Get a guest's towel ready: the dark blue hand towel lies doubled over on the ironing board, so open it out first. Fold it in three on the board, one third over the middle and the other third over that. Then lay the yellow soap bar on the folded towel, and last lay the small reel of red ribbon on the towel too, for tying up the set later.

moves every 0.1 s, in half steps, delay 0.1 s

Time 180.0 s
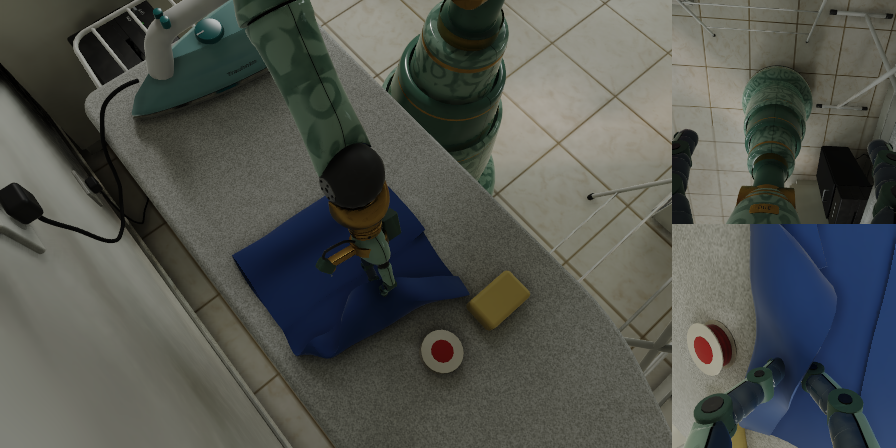C569 R516654287523585453447552567000t500496597i500504599e484583356 L618598354500600500422500437083t500550596i500451597e653578401

hold
hold
hold
hold
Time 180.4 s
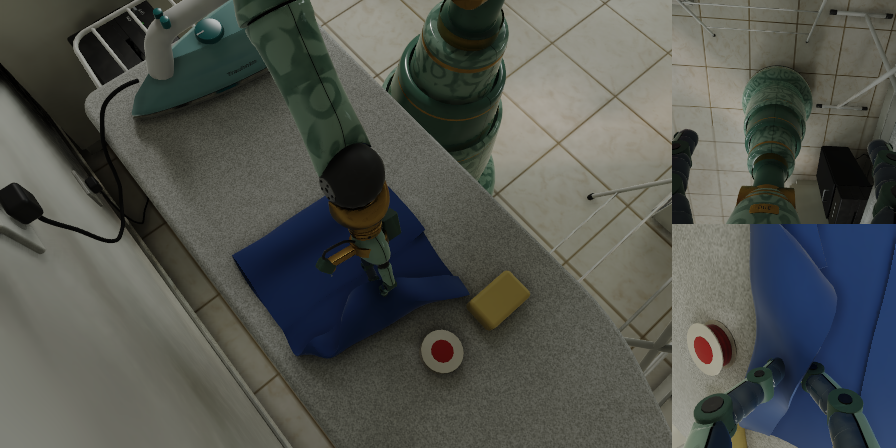C569 R516654287523585453447552567000t500496597i500504599e484583356 L618598354500600500422500437083t500550596i500451597e653578401

hold
hold
hold
hold
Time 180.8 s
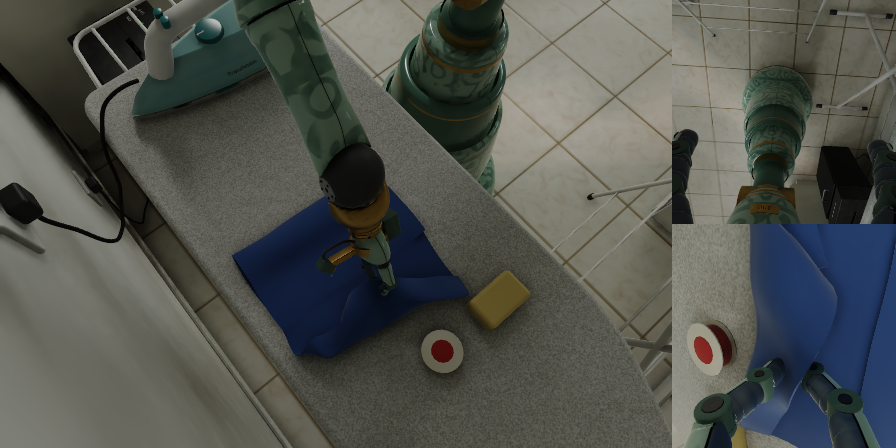C569 R516654287523585453447552567000t500496597i500504599e484583356 L618598354500600500422500437083t500550596i500451597e653578401

hold
hold
hold
hold
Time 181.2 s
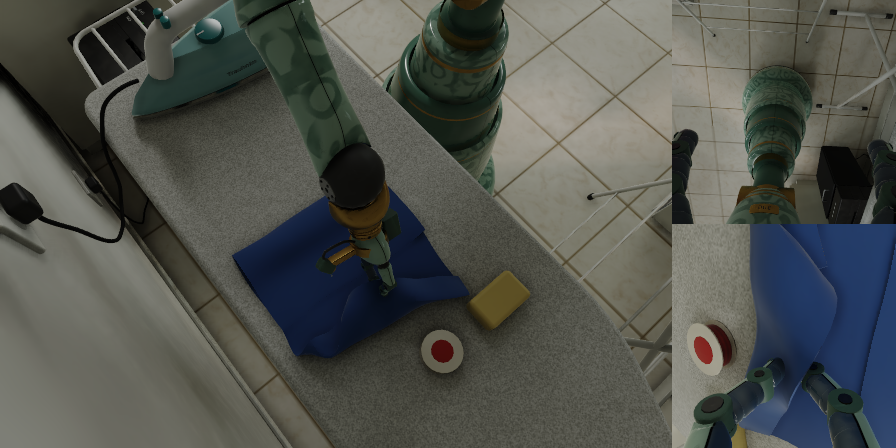C569 R516654287523585453447552567000t500496597i500504599e484583356 L618598354500600500422500437083t500550596i500451597e653578401

hold
hold
hold
hold
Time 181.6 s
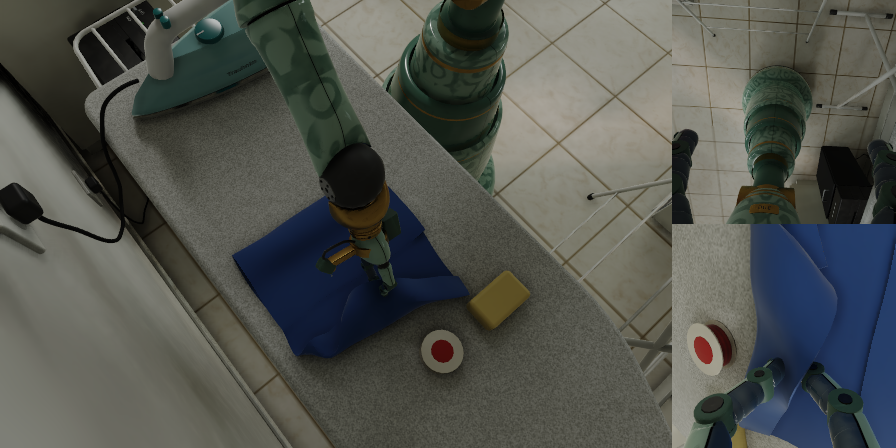C569 R516654287523585453447552567000t500496597i500504599e484583356 L618598354500600500422500437083t500550596i500451597e653578401

hold
hold
hold
hold
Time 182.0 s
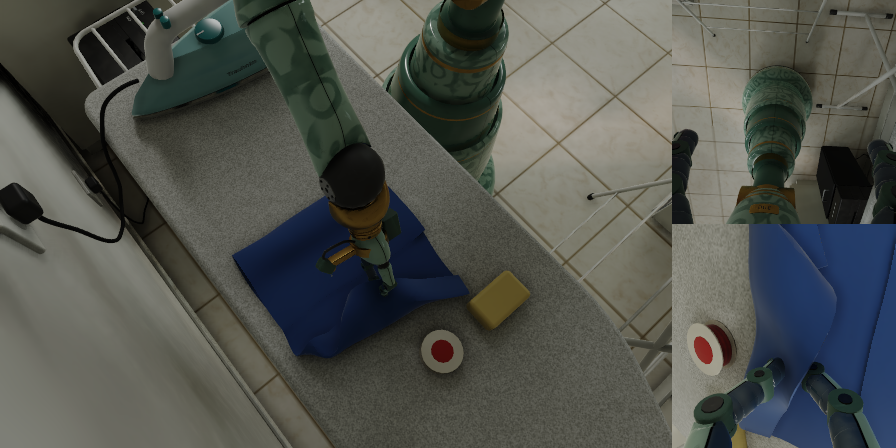C569 R516654287523585453447552567000t500496597i500504599e484583356 L618598354500600500422500437083t500550596i500451597e653578401

hold
hold
hold
hold
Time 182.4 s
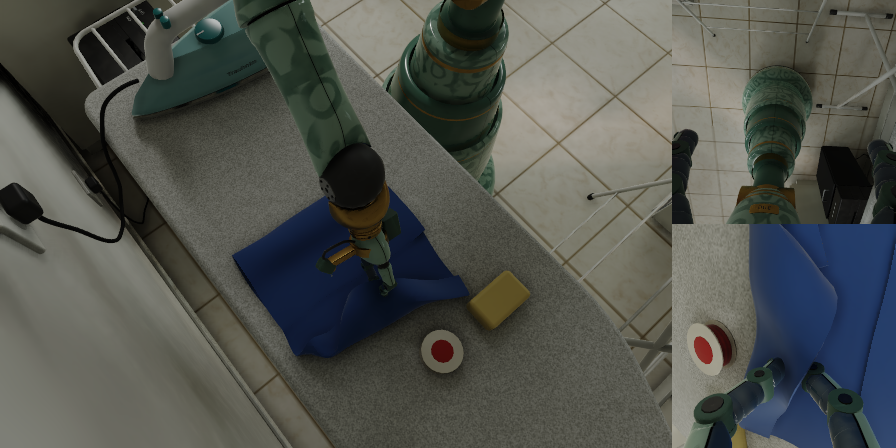C569 R516654287523585453447552567000t500496597i500504599e484583356 L618598354500600500422500437083t500550596i500451597e653578401

R484498523496494498500e490496518
R466498544495488496500
R460496552496484493500
R460498552497484495500
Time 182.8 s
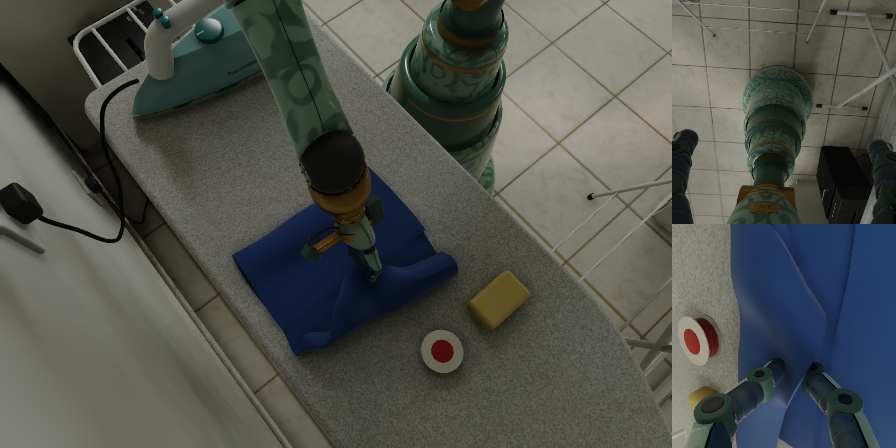C569 R510654294529583452443555561000t500497597i500504599e481581363 L618598354500600500422500437083t500550596i500451597e653578401

R461502554498488497500
R461504554
R462504551501498502500
R462504549502498503500
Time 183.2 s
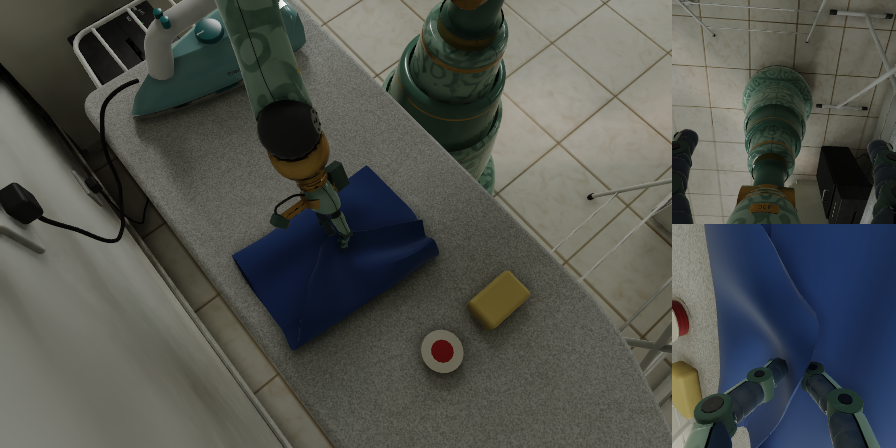C569 R501655305533582454441556558000t500497597i500504599e476581375 L618598354500600500422500437083t500550596i500451597e653578401

R470502541503500505500
R478500531506502506500
R488500518
hold
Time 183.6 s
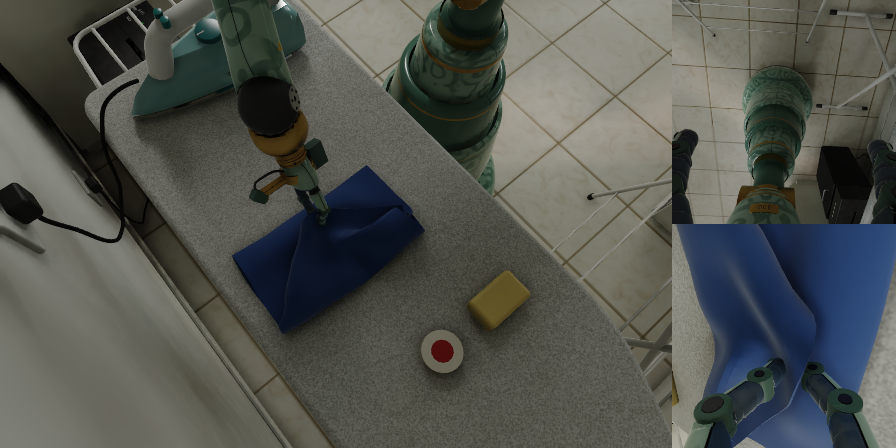C569 R496656311530585456440553560000t500497597i500504599e475580379 L618598354500600500422500437083t500550596i500451597e653578401

R499498503
hold
hold
hold
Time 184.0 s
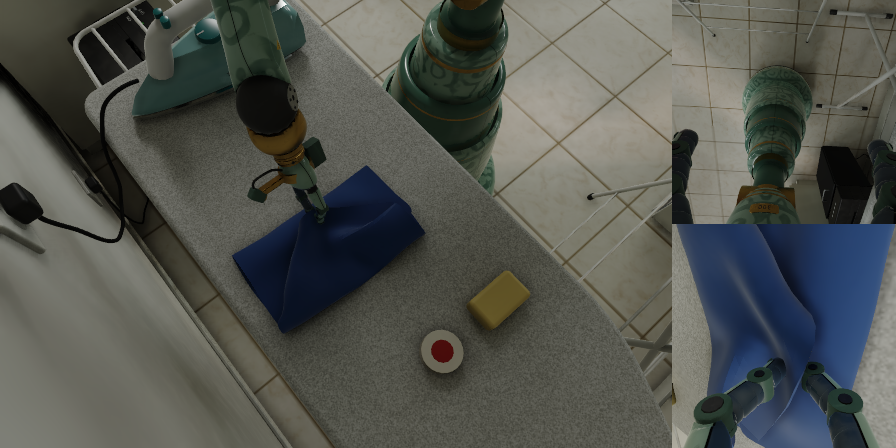C569 R496656311530585456440552560000t500497597i500504599e475580379 L618598354500600500422500437083t500550596i500451597e653578401

R501498502
R500498500
hold
hold
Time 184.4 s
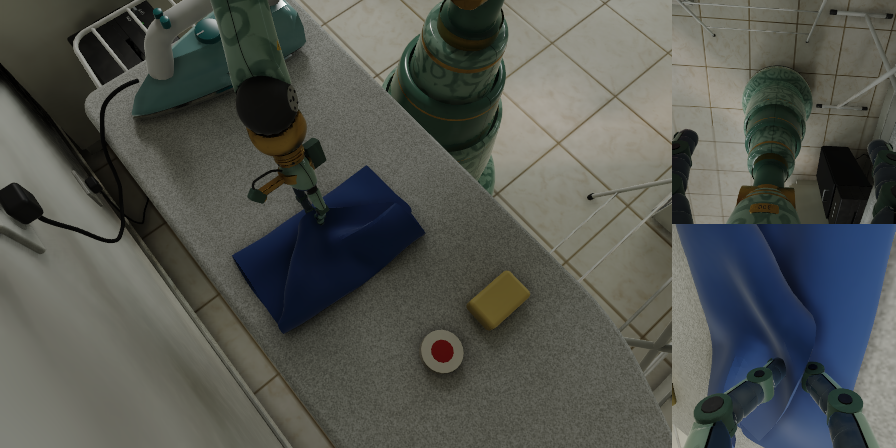C569 R496656311530585456440552560000t500497597i500504599e475580379 L618598354500600500422500437083t500550596i500451597e653578401

hold
R503496501497508499500t500516490i500473481
R505494497496514498500t500504496i500488491
R505492497494514499500t500489499i500508497
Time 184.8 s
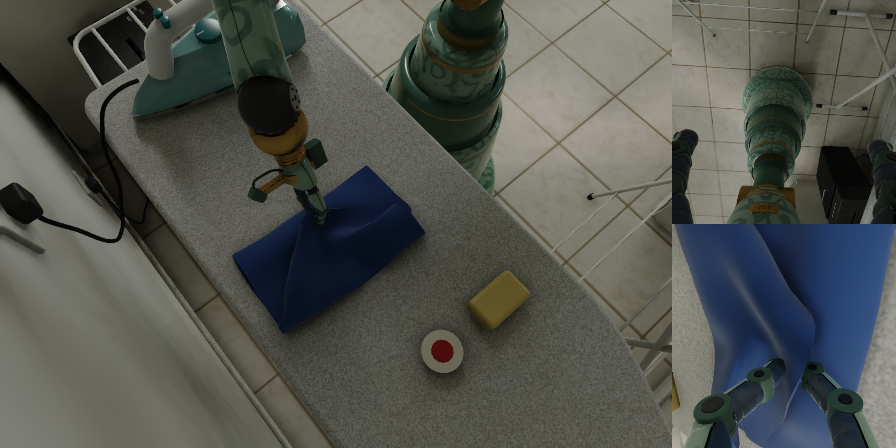C569 R496655310528584454443554562000t500496597i500505599e476578378 L618598354500600500422500437083t500550596i500451597e653578401

R505492497494514499500t500484499i500514497
R505492497496514498500t500483500i500516497
R504492495496514498500t500491500i500512500
R504492495494514499500t500498500i500505500
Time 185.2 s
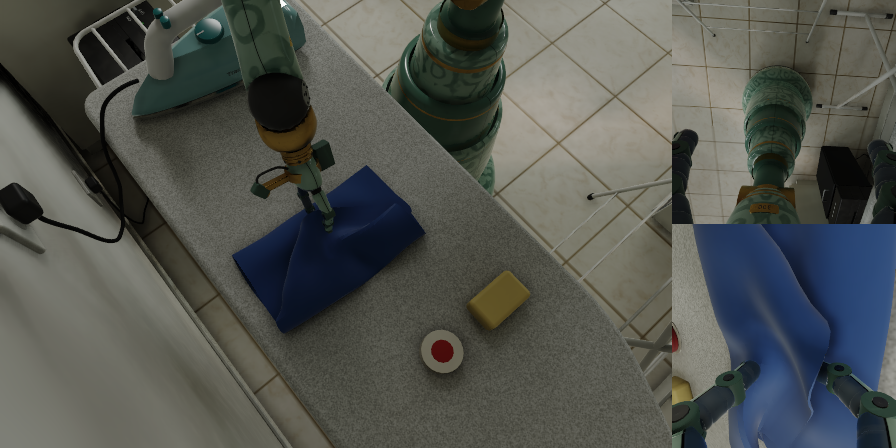C569 R497654308524582448451556566028t500479596i500518596e478574375 L618598354500600500422500437083t500550596i500451597e653578401

R502492496494514499500
R495492492496516498500
R484492487495520496500
R477490484493520497500
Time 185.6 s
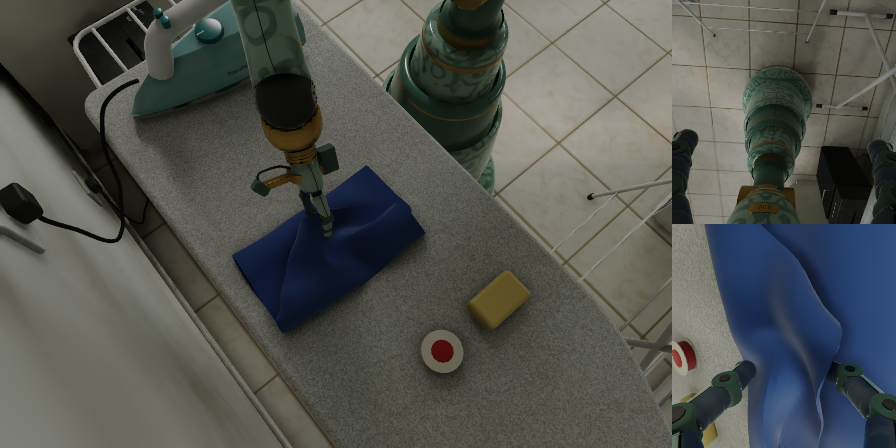C569 R496653306519580442461560570028t500480596i500520596e482569371 L618598354500600500422500437083t500550596i500451597e653578401

R475490483493520497500
R475490483494518499500
R475492483496514501500
R475494483498508501500
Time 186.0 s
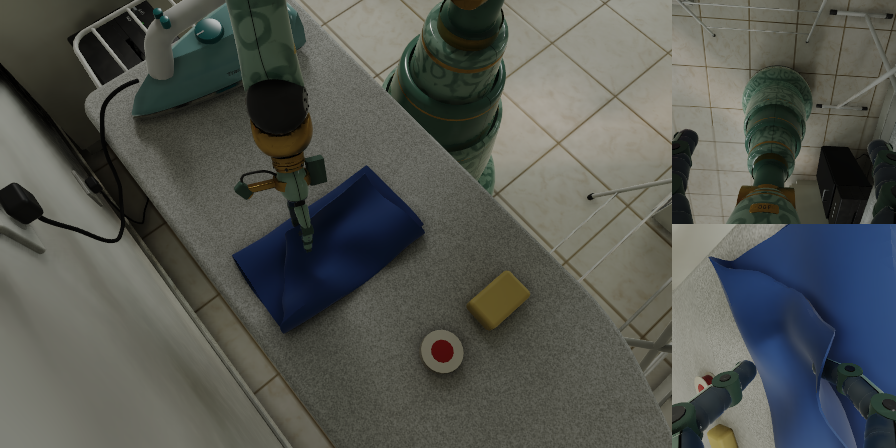C569 R490651301512577437471563572028t500480596i500520596e483568368 L618598354500600500422500437083t500550596i500451597e653578401

R473496484498504501500
R473496484499502503500
R476496485
R486496493
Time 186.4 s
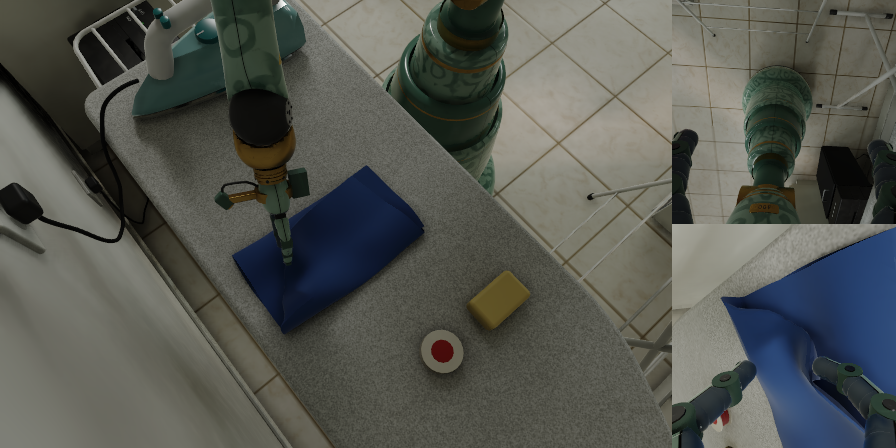C569 R484650297509577437471563572028t500480596i500520596e481572369 L618598354500600500422500437083t500550596i500451597e653578401

R496498501498500501500
hold
hold
R498494501507482503500t500494500i500506500
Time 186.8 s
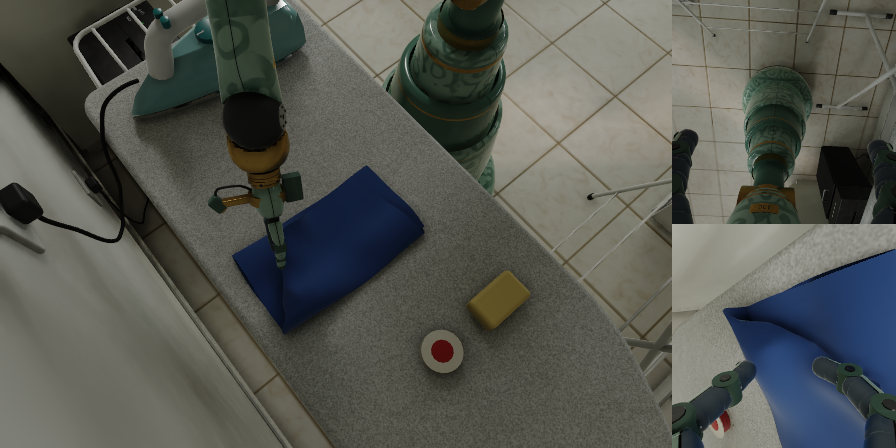C569 R484650297509577437471563572028t500480596i500520596e481573370 L618598354500600500422500437083t500550596i500451597e653578401

R497492499513462506500
R497492499516452506500
R499490498519448507500
R498490497520446508500
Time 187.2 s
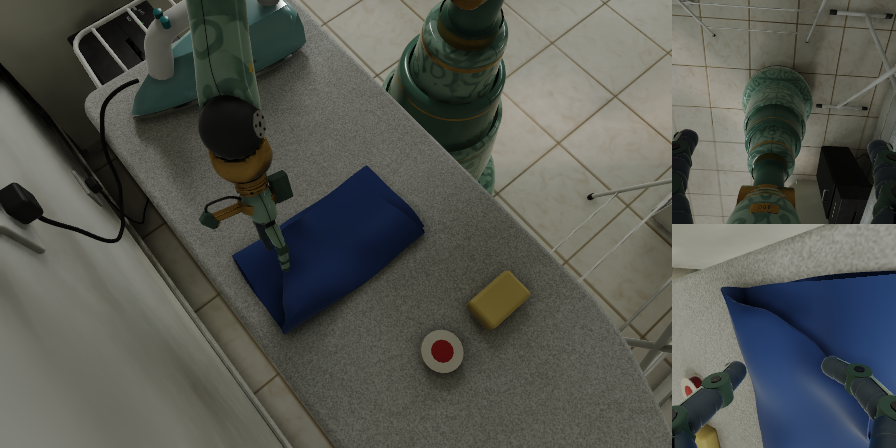C569 R483649296524584452445553565039t500475596i500525596e476584374 L618598354500600500422500437083t500550596i500451597e653578401

R499492496520444508500
R499494496517444511500
R497498495513444513500
R497502495512446514500
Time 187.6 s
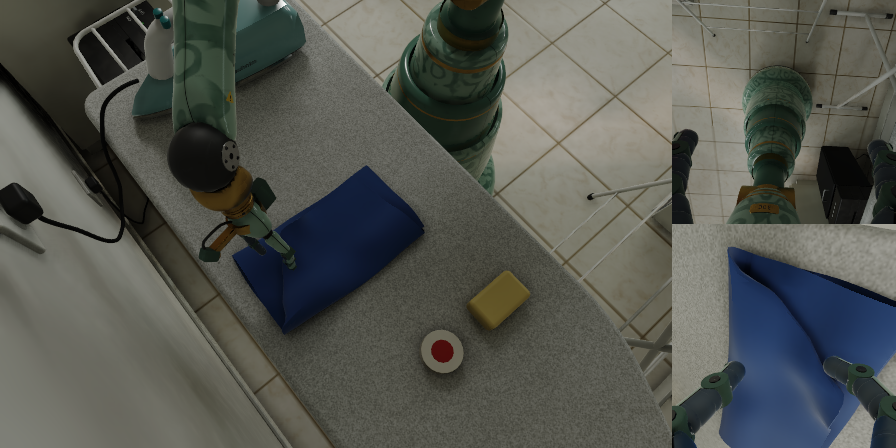C569 R483648295532591475418540541040t500474596i500525596e478589365 L618598354500600500422500437083t500550596i500451597e653578401

R499504496513446516500
R499504496513444516500
R499504496513444516500
R502502499508460512500
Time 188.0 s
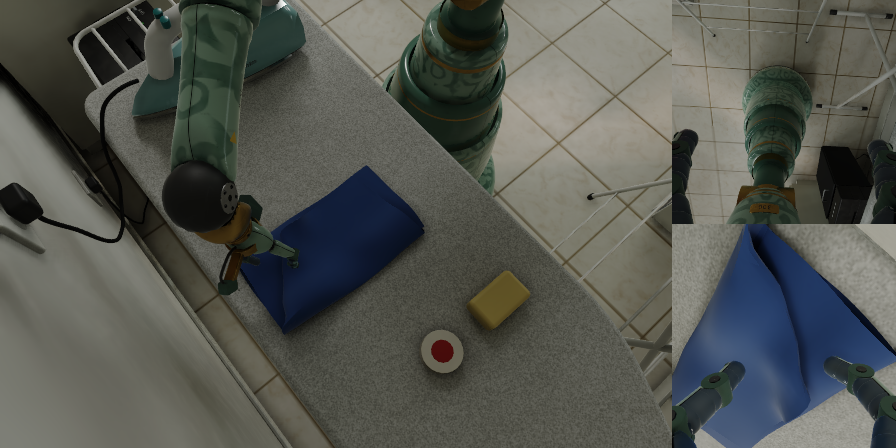C569 R483650293527596497404527506040t500474596i500525596e483593355 L618598354500600500422500437083t500550596i500451597e653578401

R501500502503482505500
hold
hold
R501498502497502499500
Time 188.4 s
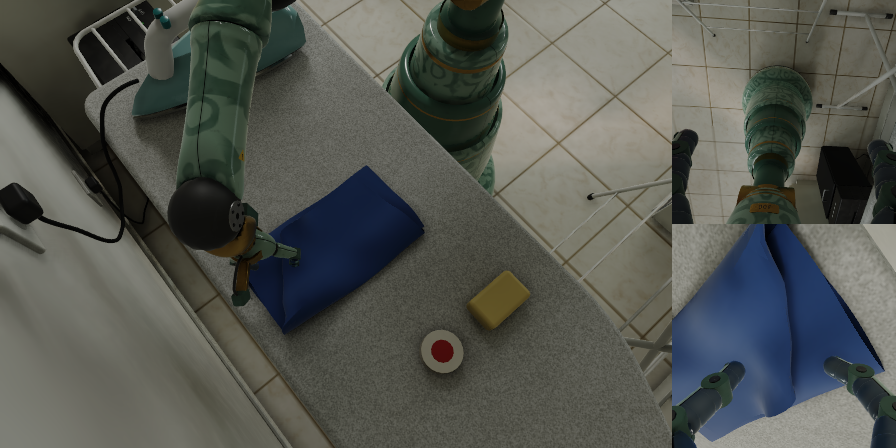C569 R483650293525597500403525499040t500474596i500525596e485594354 L618598354500600500422500437083t500550596i500451597e653578401

R501498494487506492500
R498498487479510483500
R498498482474510479500
R500496481471512478500
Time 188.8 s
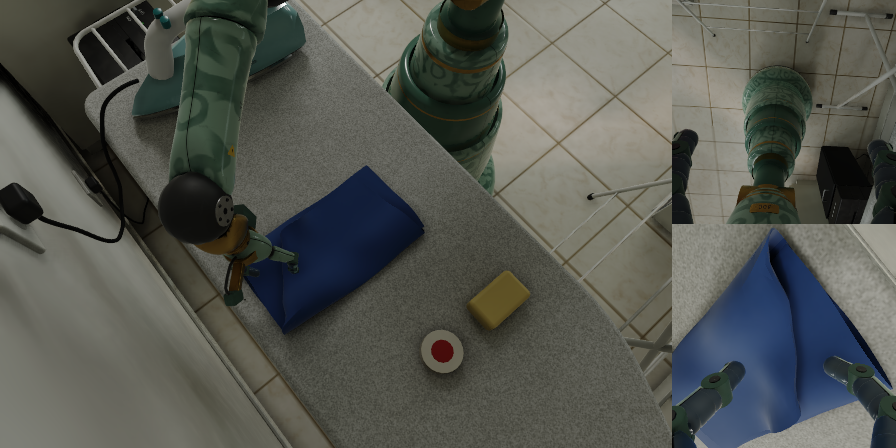C569 R483650290535593486406535501040t500474596i500525596e484594355 L618598354500600500422500437083t500550596i500451597e653578401

R500496481472512480500
R500500481474512479500
R501506480476510482500
R503510479481508486500
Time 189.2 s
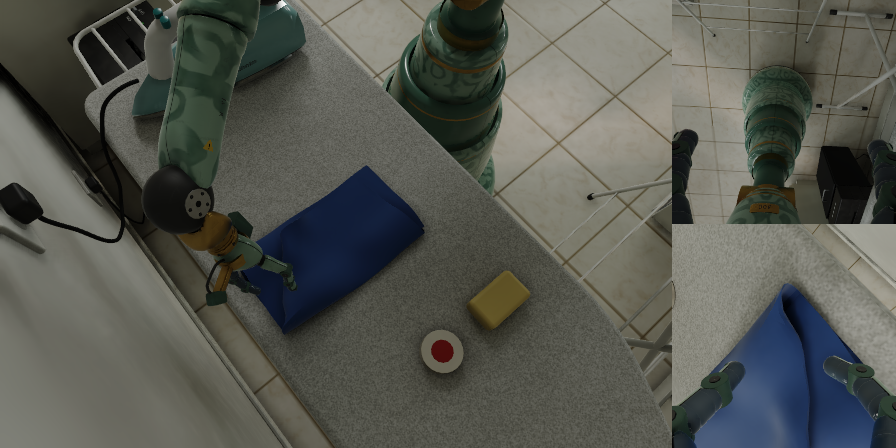C569 R483651285546582466413549500040t500474596i500525596e483595356 L618598354500600500422500437083t500550596i500451597e653578401

R505516482490504492500
R507520488
R506512494498500501500
hold
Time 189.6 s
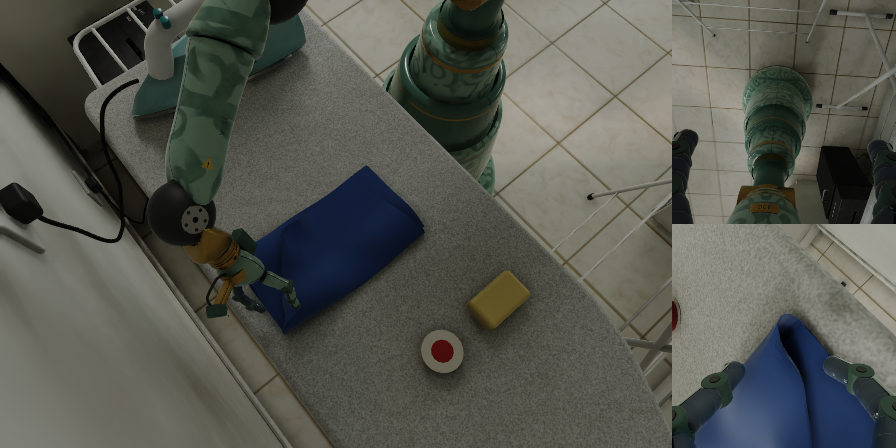C569 R484654281548578461415552499040t500474596i500525596e485598353 L618598353500600500422500437083t500550596i500451597e653578401

hold
hold
hold
hold
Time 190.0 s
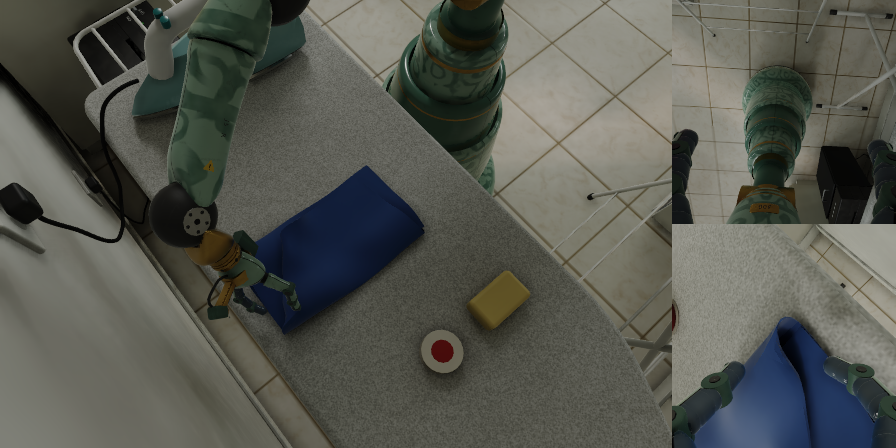C569 R484654281548578461415552499040t500474596i500525596e485598353 L618598354500600500422500437083t500550596i500451597e653578401

hold
R502498506
hold
hold
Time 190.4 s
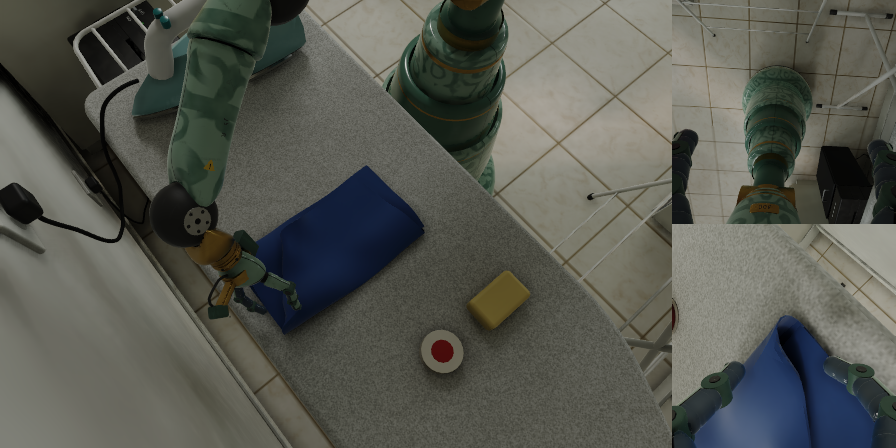C569 R484655281548579461415552499040t500474596i500525596e485598353 L618598354500600500422500437083t500550596i500451597e653578401

hold
R503476515506510498500t500503500i500495500
R503456527512522497500t500509499i500487498
R504460536512534497500t500504500i500494500
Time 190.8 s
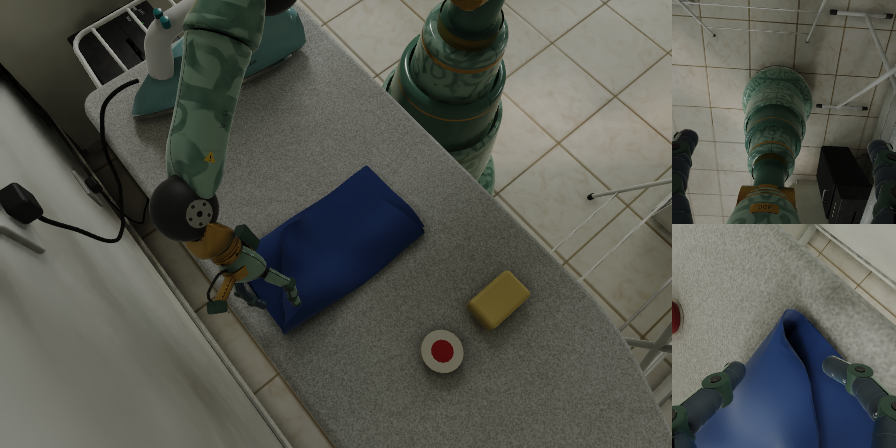C569 R484650284546580461416553509033t500477596i500521596e482594358 L618598354500600500422500437083t500550596i500451597e653578401

R505476540511544495500t500499501i500502501
R506486542508548495500t500496501i500506501e479466552
R507492543507548493500
R507494543509548492500
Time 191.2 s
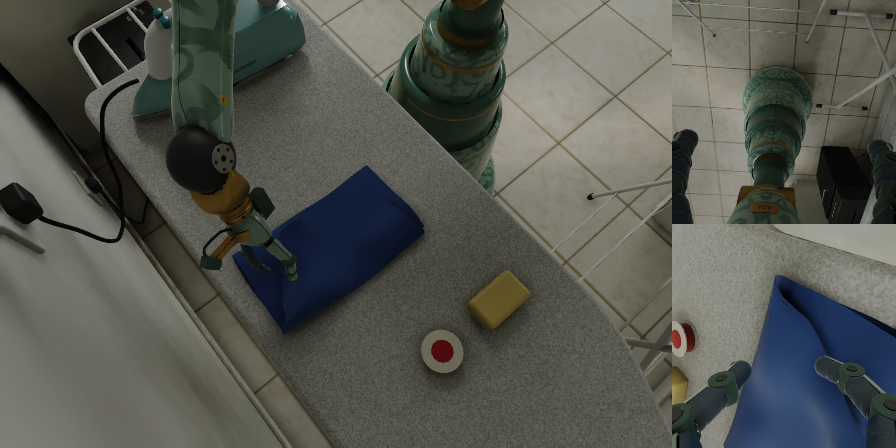C569 R485647292534581453426554540034t500477597i500522597e477586370 L618598354500600500422500437083t500550596i500451597e653578401

R506496542509550492500
R506496542510550493500
R507496543509550492500
R507498543507550493500
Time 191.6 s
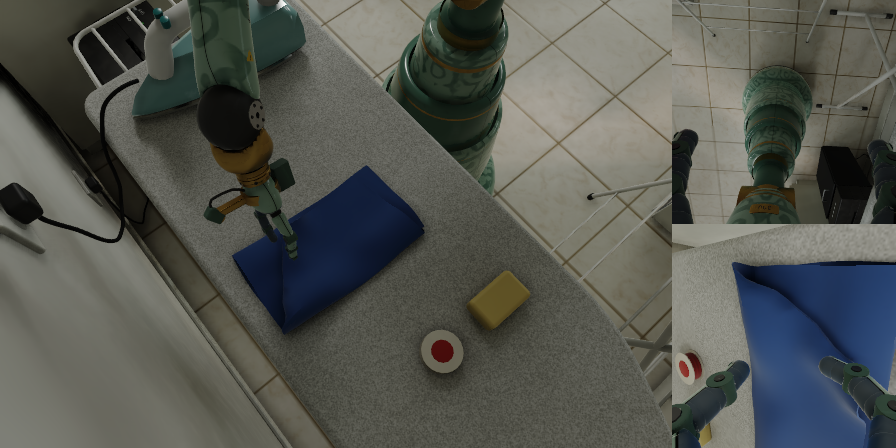C569 R486647301520583449450554568036t500477597i500523597e479573374 L618598354500600500422500437083t500550596i500451597e653578401

R507504543506548491500
R506516539502542489500
R505528533499536491500
R500532519499520496500
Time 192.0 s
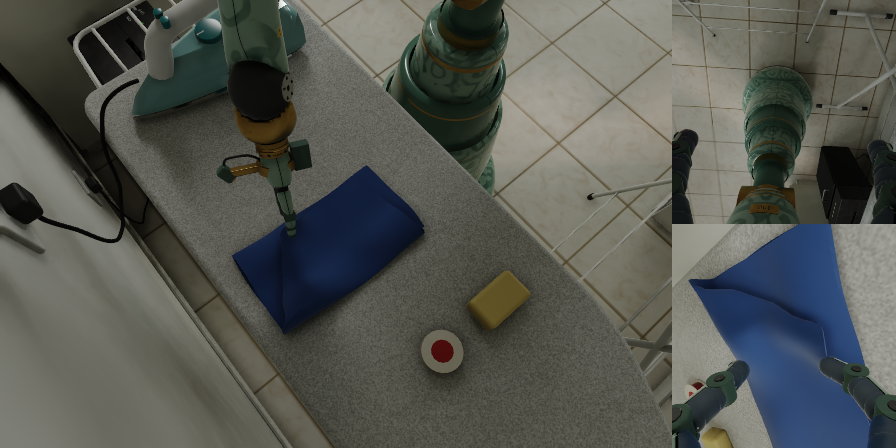C569 R487650309508584446478555581036t500477597i500523597e484564371 L618598354500600500422500437083t500550596i500451597e653578401

R502526506499506498500
R501514502
R499504503
hold
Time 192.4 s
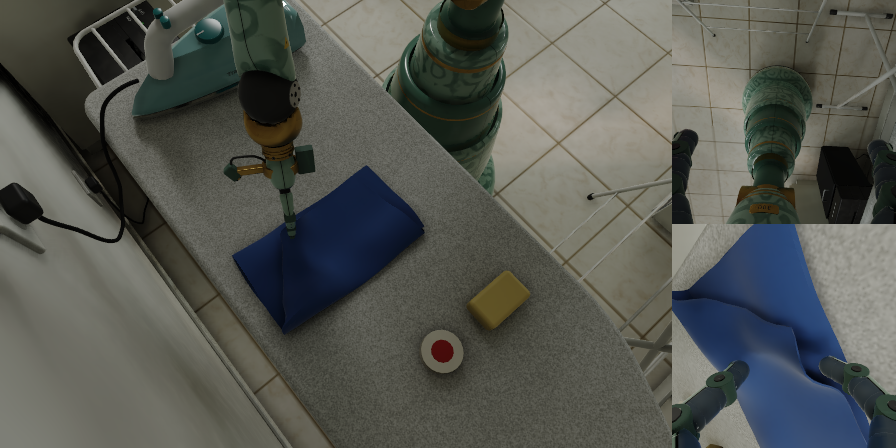C569 R487654309508583445481555581036t500477597i500523597e484566369 L618598354500600500422500437083t500550596i500451597e653578401

hold
hold
hold
hold
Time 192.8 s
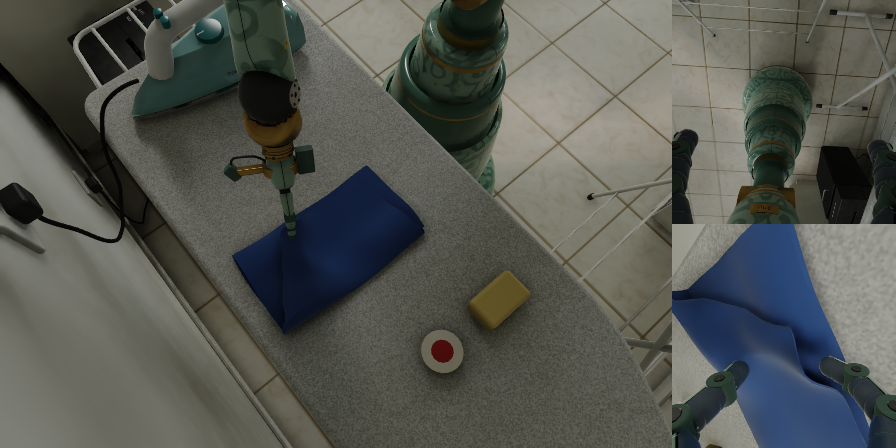C569 R487654309508583445481555581036t500477597i500523597e484566369 L618598354500600500422500437083t500550596i500451597e653578401

R498498501
hold
hold
hold
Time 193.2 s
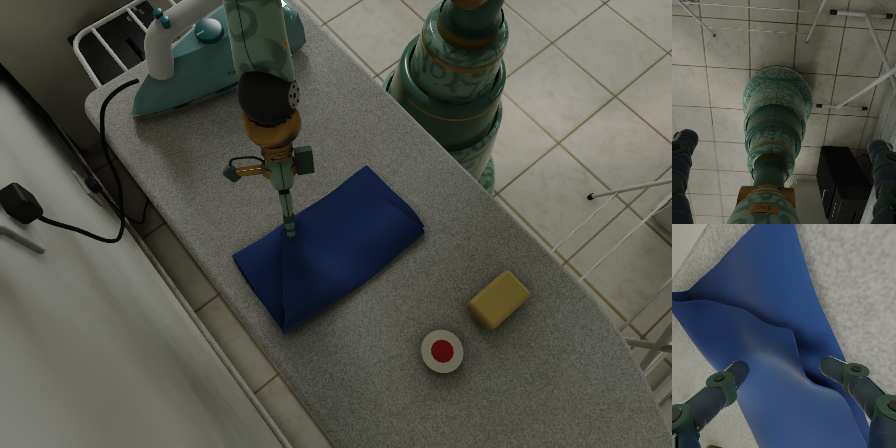C569 R486654309508583445481555581036t500477597i500523597e484567369 L618598354500600500422500437083t500550596i500451597e653578401

R505502497
R506508491
R507508486
R506502484
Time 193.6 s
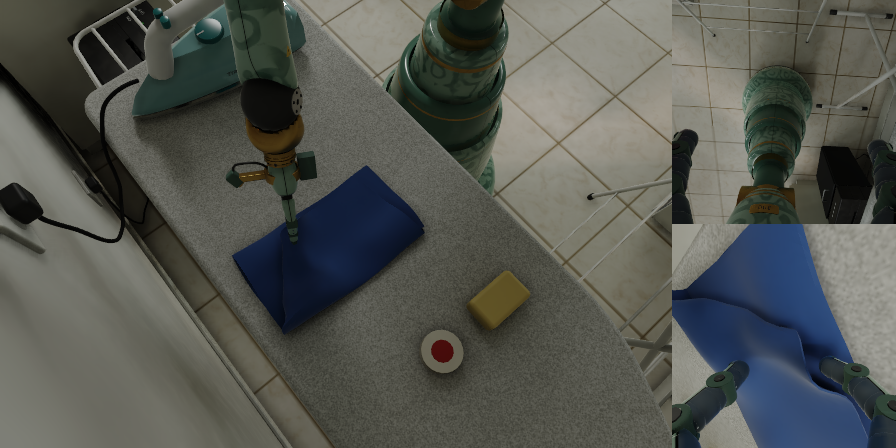C569 R488656307508583446481555581036t500477597i500523597e484568366 L618598354500600500422500437083t500550596i500451597e653578401

R506498484
R506496484
R503496483
R502498484
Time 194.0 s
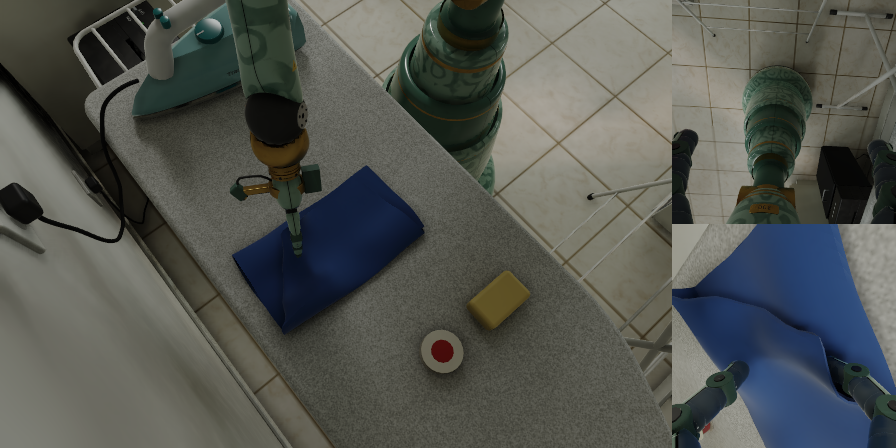C569 R489656302508583445481555581036t500477597i500523597e486568363 L618598354500600500422500437083t500550596i500451597e653578401

R502498492
hold
hold
hold
